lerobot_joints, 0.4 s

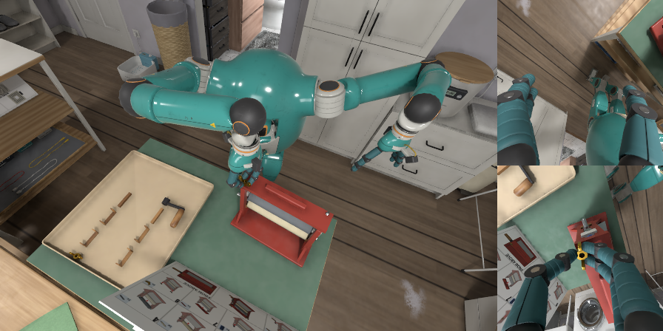R joints 129 38 -68 87 111 -102 -63, 442 23 237, -1 0 -100, -81 59 0, 5, tips 0 -12 145, 12 10 146, -12 12 147. L joints 114 137 -73 136 -61 98 -38, 240 420 182, 0 0 -100, 42 -91 0, 126, tips 0 75 145, 12 -74 147, -12 -74 147. Torso joints 424. Base. Camera 777 82 782, -58 -9 -81, -21 98 5
{"right_j1.pos": 128.6, "right_j2.pos": 38.0, "right_j3.pos": -68.5, "right_j4.pos": 87.0, "right_j5.pos": 111.0, "right_j6.pos": -102.0, "right_j7.pos": -62.7, "right_grip.pos": 4, "right_thumb_x.pos": 0.0, "right_thumb_y.pos": -11.8, "right_thumb_z.pos": 145.2, "right_index_x.pos": 11.5, "right_index_y.pos": 9.8, "right_index_z.pos": 146.1, "right_middle_x.pos": -11.5, "right_middle_y.pos": 11.8, "right_middle_z.pos": 146.9, "left_j1.pos": 113.8, "left_j2.pos": 137.1, "left_j3.pos": -72.8, "left_j4.pos": 135.9, "left_j5.pos": -61.4, "left_j6.pos": 98.3, "left_j7.pos": -38.2, "left_grip.pos": 100, "left_thumb_x.pos": 0.0, "left_thumb_y.pos": 75.1, "left_thumb_z.pos": 145.4, "left_index_x.pos": 11.5, "left_index_y.pos": -74.1, "left_index_z.pos": 146.5, "left_middle_x.pos": -11.5, "left_middle_y.pos": -74.1, "left_middle_z.pos": 146.5, "t1.pos": 424.2, "forward.pos": 0.0, "left.pos": 0.0, "turn_left.pos": 0.0}

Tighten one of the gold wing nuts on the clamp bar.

{"right_j1.pos": 133.1, "right_j2.pos": 39.6, "right_j3.pos": -75.1, "right_j4.pos": 87.6, "right_j5.pos": 115.1, "right_j6.pos": -97.8, "right_j7.pos": -14.8, "right_grip.pos": 0, "right_thumb_x.pos": 0.0, "right_thumb_y.pos": 5.2, "right_thumb_z.pos": 137.2, "right_index_x.pos": 11.5, "right_index_y.pos": -0.7, "right_index_z.pos": 141.3, "right_middle_x.pos": -11.5, "right_middle_y.pos": -4.1, "right_middle_z.pos": 141.0, "left_j1.pos": 113.8, "left_j2.pos": 137.1, "left_j3.pos": -72.8, "left_j4.pos": 135.8, "left_j5.pos": -61.3, "left_j6.pos": 98.4, "left_j7.pos": -38.2, "left_grip.pos": 100, "left_thumb_x.pos": 0.0, "left_thumb_y.pos": 75.1, "left_thumb_z.pos": 145.4, "left_index_x.pos": 11.5, "left_index_y.pos": -74.1, "left_index_z.pos": 146.5, "left_middle_x.pos": -11.5, "left_middle_y.pos": -74.1, "left_middle_z.pos": 146.5, "t1.pos": 423.9, "forward.pos": 0.0, "left.pos": 0.0, "turn_left.pos": 0.0}
